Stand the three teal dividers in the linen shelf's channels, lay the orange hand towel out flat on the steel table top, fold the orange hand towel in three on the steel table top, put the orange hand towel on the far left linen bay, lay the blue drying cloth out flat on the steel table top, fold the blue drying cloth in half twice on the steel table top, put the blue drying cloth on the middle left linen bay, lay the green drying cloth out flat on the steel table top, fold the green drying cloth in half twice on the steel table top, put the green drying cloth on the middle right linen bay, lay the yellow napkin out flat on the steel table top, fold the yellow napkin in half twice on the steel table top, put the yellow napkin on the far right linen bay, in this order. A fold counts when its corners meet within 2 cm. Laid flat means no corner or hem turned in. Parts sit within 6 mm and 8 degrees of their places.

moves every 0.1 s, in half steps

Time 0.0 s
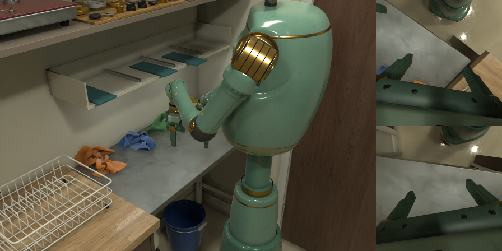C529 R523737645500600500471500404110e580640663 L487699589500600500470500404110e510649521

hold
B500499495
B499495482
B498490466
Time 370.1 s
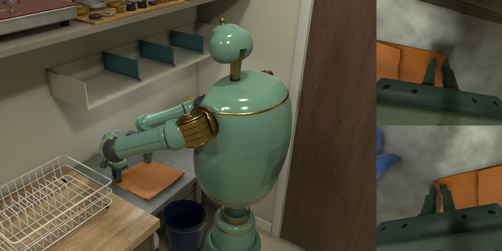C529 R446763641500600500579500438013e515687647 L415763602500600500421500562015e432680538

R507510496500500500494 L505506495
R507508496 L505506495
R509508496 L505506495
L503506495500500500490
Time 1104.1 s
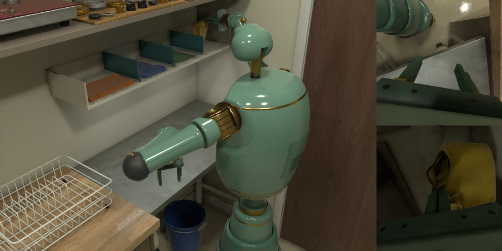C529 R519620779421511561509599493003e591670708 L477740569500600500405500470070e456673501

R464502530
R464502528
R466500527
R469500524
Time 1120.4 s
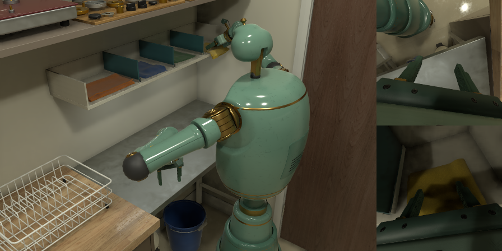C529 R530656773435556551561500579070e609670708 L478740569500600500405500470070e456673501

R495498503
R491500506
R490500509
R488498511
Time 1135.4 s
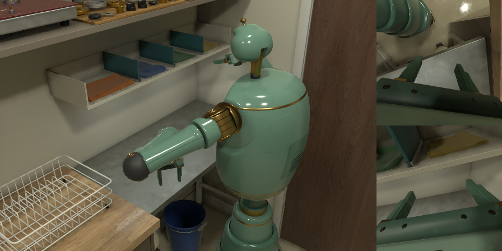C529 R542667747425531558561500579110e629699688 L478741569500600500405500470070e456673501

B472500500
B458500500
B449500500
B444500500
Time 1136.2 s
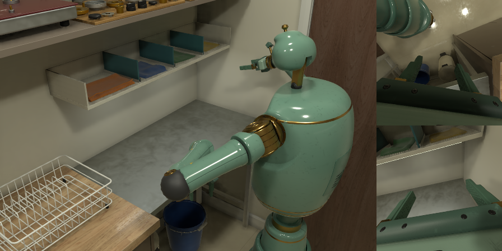C529 R575666721425531558561500579110e660699664 L511740543500600500405500470070e487673476

B482500500
hold
hold
hold
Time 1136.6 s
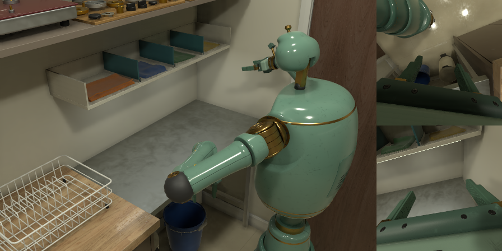C529 R576667720425531558561500579110e664699661 L512741542500600500405500470070e491673474

hold
hold
hold
hold
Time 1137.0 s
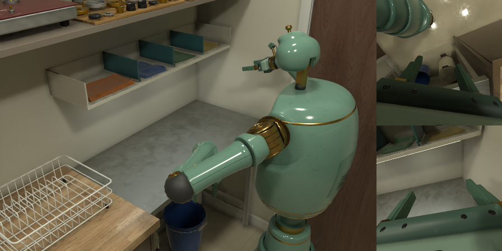C529 R577666720425531558561500579110e664699661 L513740542500600500405500470070e491673474

hold
hold
hold
hold
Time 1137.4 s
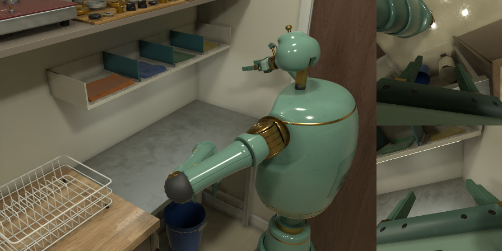C529 R577666720425531558561500579110e664699661 L513740542500600500405500470070e491673474

hold
hold
hold
hold
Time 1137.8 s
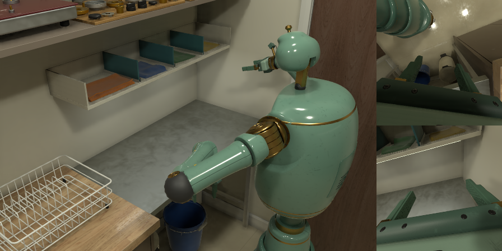C529 R577666720425531558561500579110e664699661 L513740542500600500405500470070e491673474

hold
hold
hold
hold
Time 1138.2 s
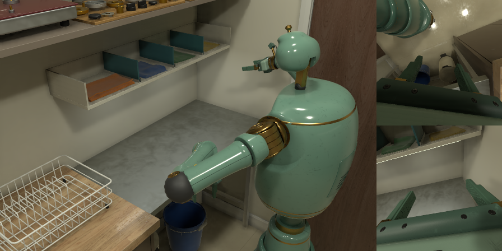C529 R577666720425531558561500579110e664699661 L513740542500600500405500470070e491673474

done
